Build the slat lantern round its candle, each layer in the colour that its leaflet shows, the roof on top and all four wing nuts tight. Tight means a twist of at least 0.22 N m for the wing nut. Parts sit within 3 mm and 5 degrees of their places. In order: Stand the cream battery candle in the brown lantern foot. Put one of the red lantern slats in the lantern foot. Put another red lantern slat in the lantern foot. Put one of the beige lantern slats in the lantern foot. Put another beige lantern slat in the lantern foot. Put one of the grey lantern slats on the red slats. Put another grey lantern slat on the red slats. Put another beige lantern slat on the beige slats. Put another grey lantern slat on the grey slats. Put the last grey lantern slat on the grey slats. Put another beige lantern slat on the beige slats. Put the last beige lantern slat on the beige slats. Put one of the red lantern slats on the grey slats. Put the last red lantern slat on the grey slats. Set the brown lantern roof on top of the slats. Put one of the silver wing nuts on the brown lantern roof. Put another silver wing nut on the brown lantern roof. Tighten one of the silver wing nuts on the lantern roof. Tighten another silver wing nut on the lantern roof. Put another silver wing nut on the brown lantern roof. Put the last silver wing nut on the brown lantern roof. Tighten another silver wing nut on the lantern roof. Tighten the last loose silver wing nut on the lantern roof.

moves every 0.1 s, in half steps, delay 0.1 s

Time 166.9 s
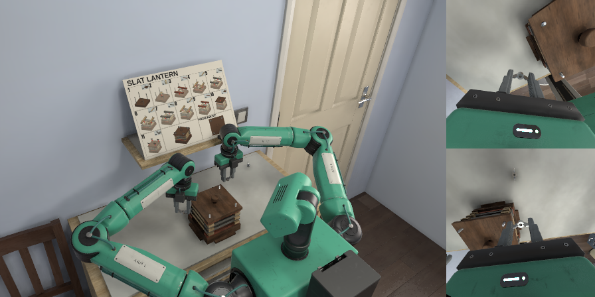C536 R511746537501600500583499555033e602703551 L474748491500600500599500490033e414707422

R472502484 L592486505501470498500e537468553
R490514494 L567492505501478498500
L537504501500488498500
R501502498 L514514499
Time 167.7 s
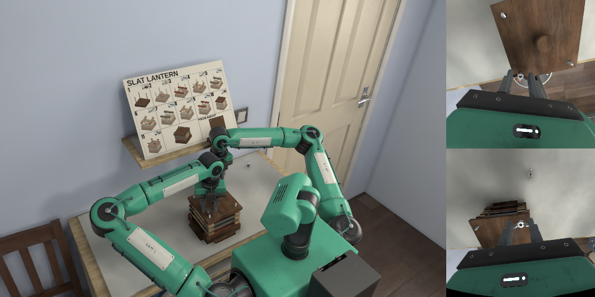C536 R503746533500600500581500558033e594702550 L496747492500600500599500514033e423700435

hold
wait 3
R504500499
hold
hold
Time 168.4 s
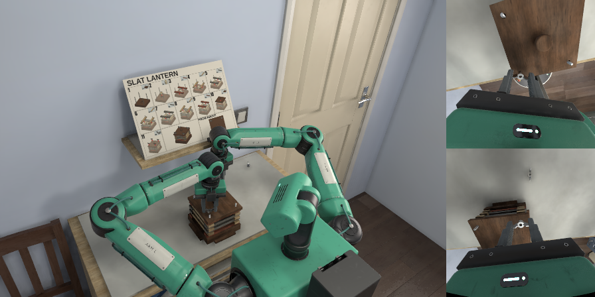C536 R504747534500600500581500558033e595703550 L496747492500600500599500514033e423700435

hold
R506500490 L502500493
R511502485 L503500487
R511506487 L502504489
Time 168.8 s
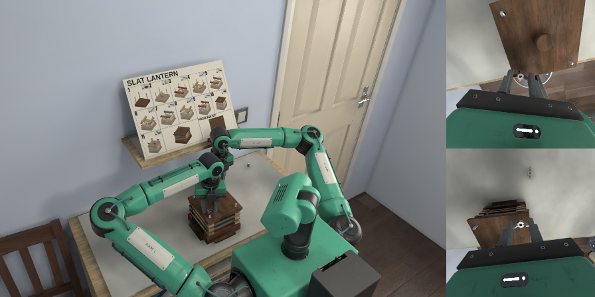C536 R504747533500600500581500558033e595703550 L496747491500600500599500514033e423700435

R506508492 L501508496
R501512498 L502512500500498500500
R500512500 L502510500
L501506498
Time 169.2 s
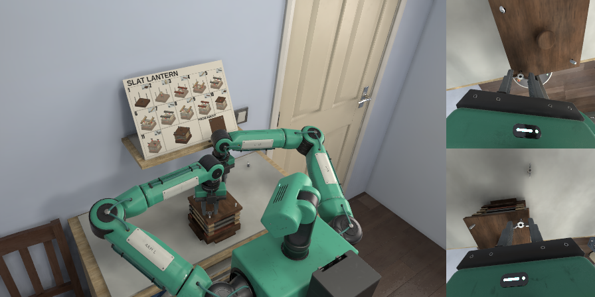C536 R505749531500600500581500558033e596704550 L496749490500600500599500515033e422700435

L502506500
hold
hold
hold
R501506498 L501502498
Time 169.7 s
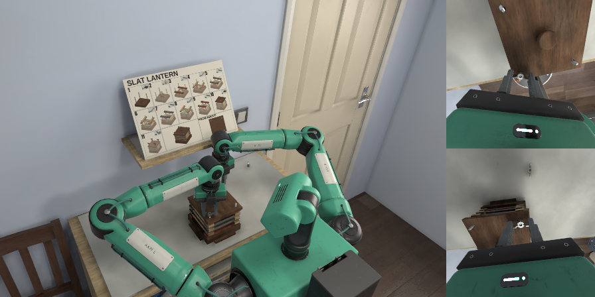C536 R505750531500600500581500558033e596704550 L496750490500600500599500515033e422701435

R501512498 L501504498
R502508500 L502506500
L502506500
L502504500
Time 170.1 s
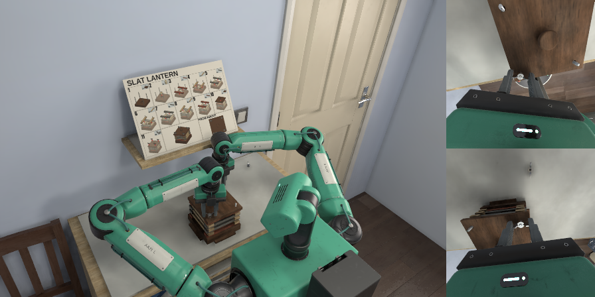C536 R505751531500600500581500558033e596705551 L496751490500600500599500515033e422701435

hold
hold
R504502499500500500514 L502502501500500500514
R504502499500500500508 L504502501500500500508
L504500499
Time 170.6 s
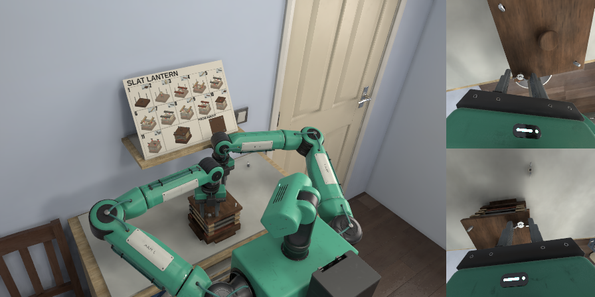C536 R505752531500600500581500558043e596705551 L496752491500600500599500515045e422702435

hold
R501492496500474500500 L501494496500474500500
R501486496500428500500 L499488496500428500500e505472486
R501486498500398500500 L499486496500398500500e510460481
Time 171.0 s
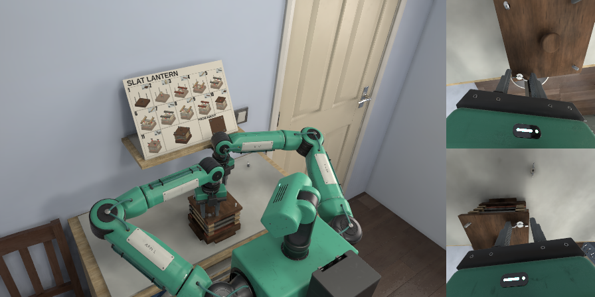C536 R505751531500600500571500570041e596705551 L496751490500600499595500530041e422701435

R501492498500388500500e493518504 L501490496500388502500e510462483
R501496498500412500478 L501496498500412502478e508474490
R501498498500458500500 L502498500500458500500
hold
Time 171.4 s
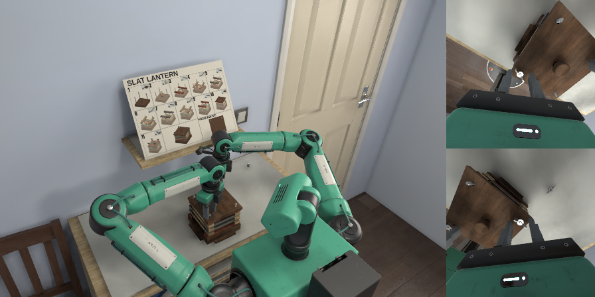C536 R506750531500600500509500600024e595709552 L496750490500600500554500584025e424693432

hold
R501498498500528500490 L501498498502528500490
R502498500500574500500 L501498498502576500500
R502498500502606500500 L503500497500606500500e490536517
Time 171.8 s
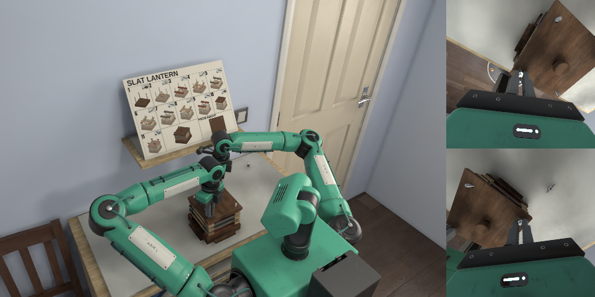C536 R505750531500600500524500597008e595709552 L496750490500600500565500576009e424694432

R502498500502616500500 L504500499500616500500
R502498500500616502500e502474491 L504500499500618500500
R502498500500618502500 L504500499500618500500e494536516
R504498499500618500500 L504498499500616500500
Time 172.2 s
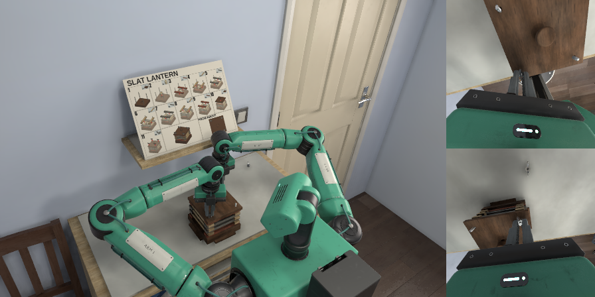C536 R505750531500600500590500543008e596704550 L496750490500600500600500497009e422702435

R501498498500616500500 L504498499500616500500
R501498498500616500500e501472487 L502498500500618500500e495536515
R501498498500616500500 L501498498500618500500
R503498497500618500500 L501500498500618500500
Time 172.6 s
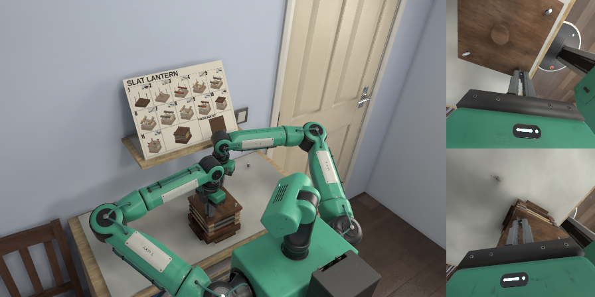C536 R505750531500600500590500457008e597698548 L496750490500600500561500421009e421709438

R503498497500618500500e501470485 L501500498500618500500e499514506
R504498499500590500500 L501500498500590500500e499490494
R501498498502542500500 L501498498500542500500
R501498498500484500533 L502498500500484502532
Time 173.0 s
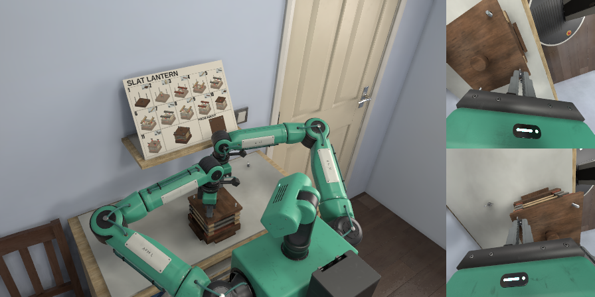C536 R505750531500600500538500407008e597691545 L496750490500600499492499400009e421712439

R501498498500426500500 L502498500500426502500
R502498500500394500500e495532515 L502498500500394500500e501470485
R502500500500384500500 L501498498502384500500
R501498498500384500500e495532514 L501498498500382500500
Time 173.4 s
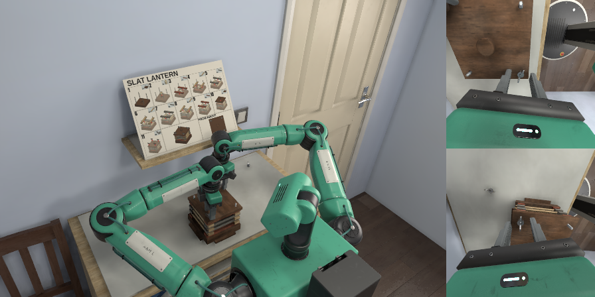C536 R505750531500600500582500443041e597695547 L496750490500600499547500412041e421708438

R501498498500384500500 L501498498500382500500
R502500500500384500500e494528510 L501498498500384500500e506464484
R502500500500382500500 L501498498500384500500
R501498498500382500500 L501498498500384500500
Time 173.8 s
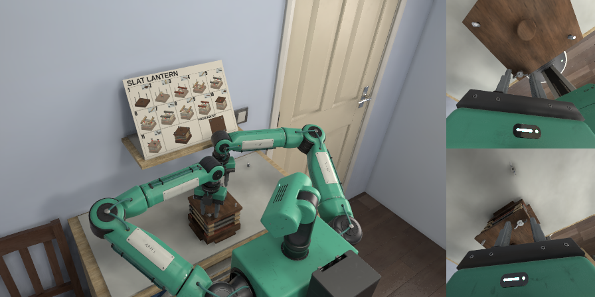C536 R506750531500600500596500529041e596701549 L496750490500600500598500482041e422700434

R501498498500384500500e492526508 L500498498500384500500e508466484
R501498498500384500500 L500498500502384500500
R501498498500384500500 L502498500502382500500e515462484
R501500498500410500478 L501498498500410500478
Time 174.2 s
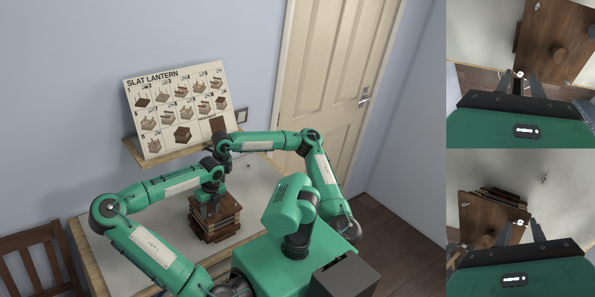C536 R506750531500600500537500593041e595707551 L496750490500600500575500566041e424692431

R500500498500458500500 L501498498500458500500
R500498498502490500500
R501498498
R501498498500528500490 L500498500500528500490
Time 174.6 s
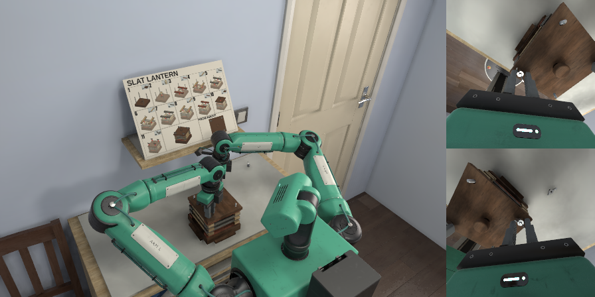C536 R505750531500600500508500600019e595710552 L496750490500600500552500585019e426688429

R501498498500574500500e503482495 L502498500500574500500
R501498498500606500500 L502498500500606500500e488536517
R502498500500616500497 L502498500500618500500
R502498500500616500500 L502498500500618500500e488542519
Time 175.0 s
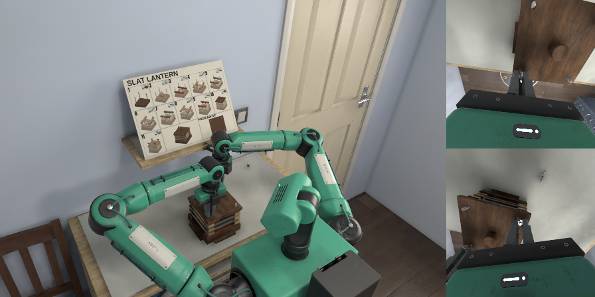C536 R505750531500600500562500578005e595706551 L496750490500600500591500542008e424692431

R502498500500618502504 L502500500500620500500
R502498500500616502500e504474491 L502500500500618500500e490540517
R502498500500616500500 L502500500500618500500
R502498500500618500500 L502500500500618500500e494538516
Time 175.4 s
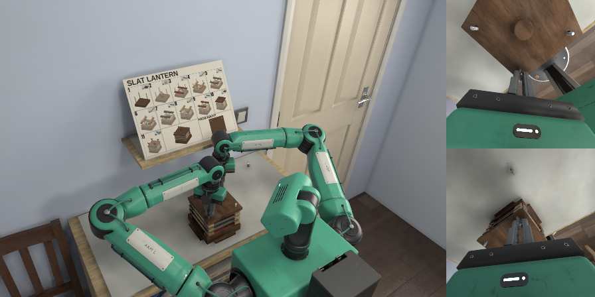C536 R505750531500600500600500501009e596701549 L496750490500600500589500455008e422701435

R502500500500618500497e501472487 L502500500500618500500
R502500500500618500500 L502500500500616500500
R501498498500618500504 L502500500500616500500e495536515
R501498498500590500500 L502498500500590500500
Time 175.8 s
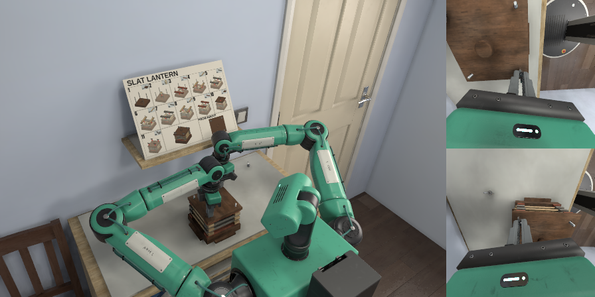C536 R505750531500600500562500422006e597695547 L496750490500600500520500402008e421709438

R502498500500542500500 L502498500500544500500
R502498500500510500497
hold
R502498500500500500504
